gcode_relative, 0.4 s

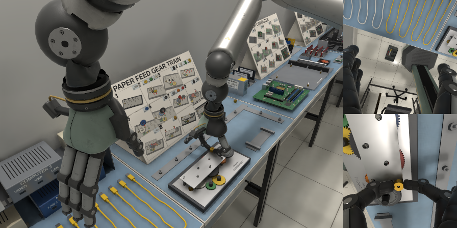R 453 -69 855, 0 0 -100, 96 -27 0, 12, tips 0 -17 129, 23 94 136, 0 12 131, -23 95 136. L 474 341 1120, 0 0 -100, 0 -100 0, 126, tips 0 76 145, 23 -74 147, 0 -74 147, -23 -74 147. Base. Camera 233 533 1426, 44 -71 -55, -87 -49 -5

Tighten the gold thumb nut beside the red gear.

T1 G91 G1 X0.2 Y-0.4 Z0.7 A-0.2 B0.1 C-19.6 S0.0
T1 M100 (ring) 0.0 -0.9 0.6
